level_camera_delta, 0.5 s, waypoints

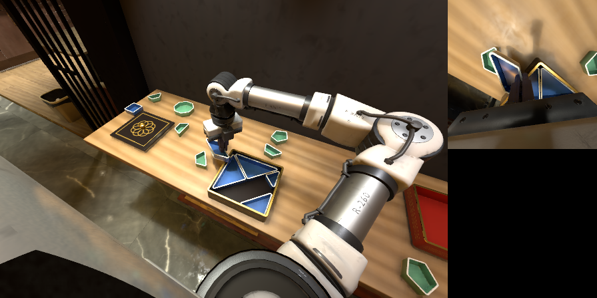R -2 467 425, 0 100 1, 91 0 41, 2. Base. Head 28 48. Camera 554, 0 74 67, 100 0 0

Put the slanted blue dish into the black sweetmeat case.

R539502383499431500498 B500500500
